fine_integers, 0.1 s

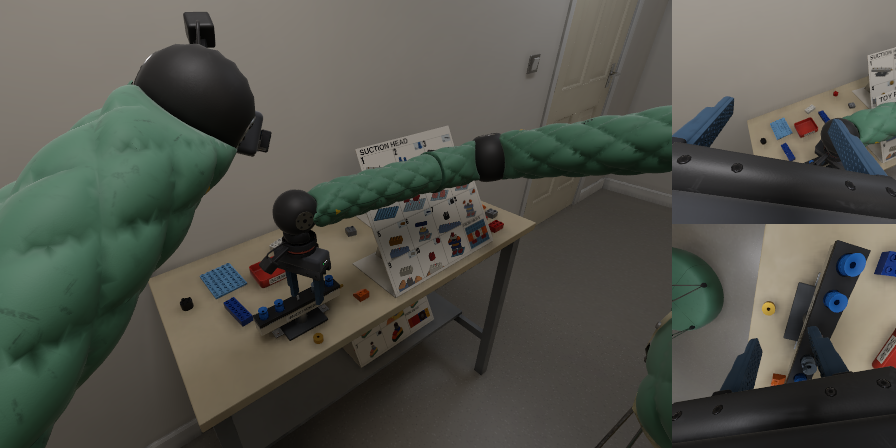R 699 210 127, -1 0 -100, 92 39 0, 54. L 658 345 531, 88 -33 -35, -45 -82 -36, 110. Base. Camera 183 506 660, 68 -52 -52, -63 -77 -6
69947,21010,12733,-17350,-26118,25,5432,65843,34497,53073,-23787,9425,-17815,11000,0,0,0

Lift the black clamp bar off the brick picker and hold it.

71660,20874,12753,-19496,-24646,-33,5432,65873,34499,53063,-23773,9429,-17816,11000,19,8,-2
